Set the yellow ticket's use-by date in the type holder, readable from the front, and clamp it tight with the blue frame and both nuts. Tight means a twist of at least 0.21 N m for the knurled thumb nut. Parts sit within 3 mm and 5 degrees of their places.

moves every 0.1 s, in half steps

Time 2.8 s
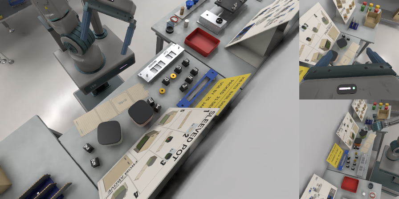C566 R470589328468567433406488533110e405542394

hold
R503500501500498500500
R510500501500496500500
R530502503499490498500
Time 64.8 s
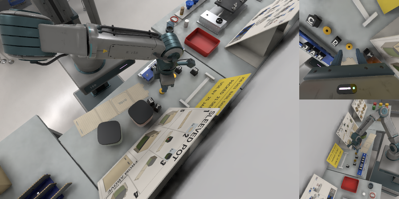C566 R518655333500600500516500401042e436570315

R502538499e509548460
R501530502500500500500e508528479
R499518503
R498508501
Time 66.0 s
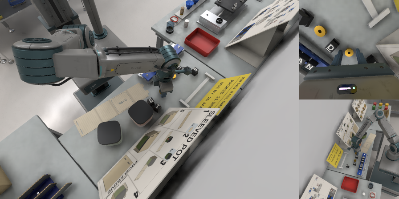C566 R518667333500600501518500402042e438579308

hold
R500502500
R500500500500500500460
R500500500500500500460
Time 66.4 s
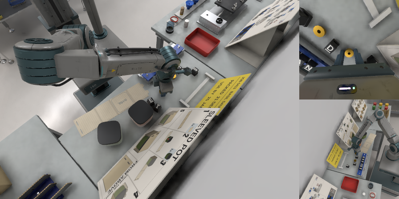C566 R518668333500600500518500402027e439579308

R500500500500500500469
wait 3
R500494500
R500484500
R500464500
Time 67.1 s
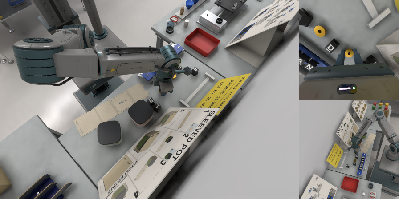C566 R518667333500600500518500402027e438578309

R498448501
R493446509
R482454517e477494500
R467470534500498500500e471506490
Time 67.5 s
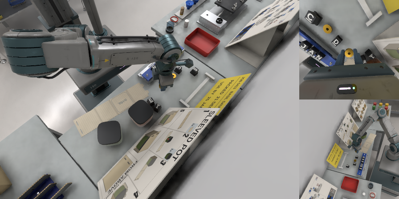C566 R517656335500600500518500402027e435575311

R450486549500496500500e466498497
R443496560
R441500561501498502500
R453502549501498502500
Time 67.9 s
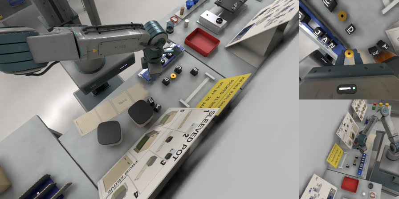C566 R505654347500600500520500402027e427573312

R468502533500498500500
R484506516
R494510506
R498508501
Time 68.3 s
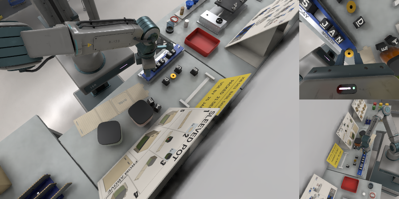C566 R501655351501600500521500402027e425571313

R500506500
hold
hold
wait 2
R500500500
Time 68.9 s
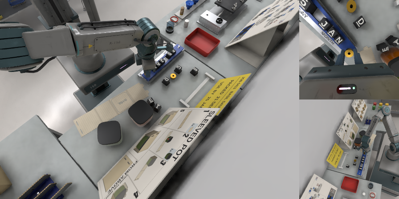C566 R501656351500600500521500402027e425572313

R500502500
R500506500501500502500
R500508500
R500508500
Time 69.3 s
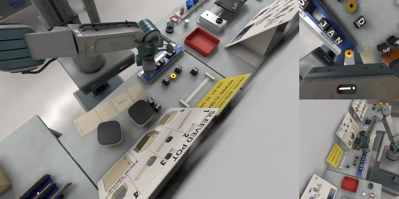C566 R501658351500600501521501402027e426572312

R500508500
R500508500
R501506502
R500500500
hold
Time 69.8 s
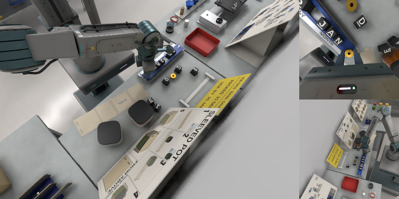C566 R501659351500600501521501402027e427572312

hold
hold
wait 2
R500500500502548499500
R501500502502596499500
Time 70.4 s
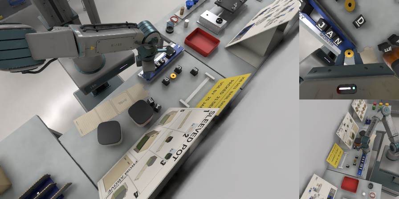C566 R501659351500600501508501400027e426570314

R501500502500616500500
R501500502500618500500
R501500502500618500500
R499500503500618500500
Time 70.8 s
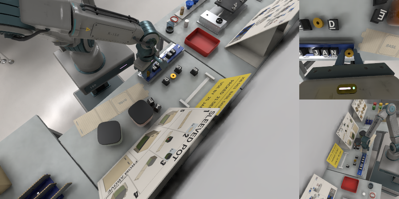C566 R501658351501600501429501430027e426557329

R501500502500618500500
R501500502503616501500
R501500502502616499500
R501500502500618500500
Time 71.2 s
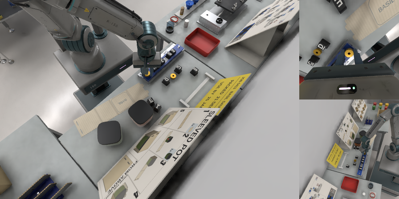C566 R501658351501600501400501509027e429548347

R501500502500618500500
R501500502500616500500
R501500502500616500500
R501500502500618500500
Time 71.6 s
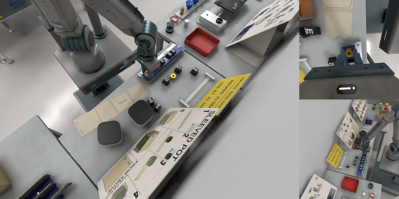C566 R501658351501600500443501582027e433543362

R501500502503618501500
R503500501503616501500
R503500501500616500500
R503500501500618500500
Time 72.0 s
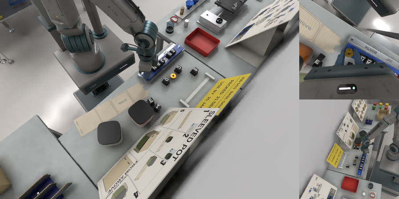C566 R501658351501600500526500596027e435542368

R503500501502618499500
R503500501502616499500
R503500501502616499500
R501500502502616499500
